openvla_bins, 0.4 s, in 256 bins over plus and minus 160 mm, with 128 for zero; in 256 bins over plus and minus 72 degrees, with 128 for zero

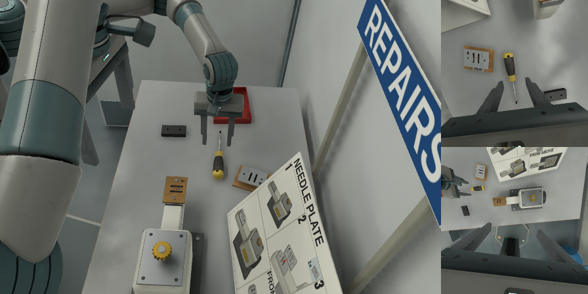R -192 -32 619, -5 66 75, -27 71 -65, 128. L -11 -20 1063, -4 66 75, -100 -7 0, 61. Base. Camera 870, 4 -66 -75

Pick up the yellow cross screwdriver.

128 128 128 128 128 128 255 130 139 139 128 128 128 114 128 128 128
